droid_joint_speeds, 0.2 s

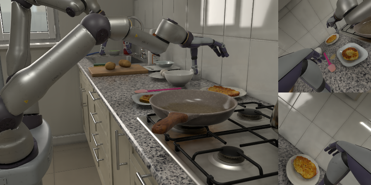R joints -19 49 70 -91 18 78, 787 -43 161, 45 7 -89, 88 13 45, 106, tips 17 -17 133, 29 120 134, 6 121 135, -18 121 131. L joints -35 2 117 -49 49 57, 437 155 205, 0 0 -100, -100 0 0, 106, tips 17 12 136, 28 -115 137, 5 -116 138, -18 -116 134. Camera 196 -1093 350, 26 93 -26, 96 -27 -2

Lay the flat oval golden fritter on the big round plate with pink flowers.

done
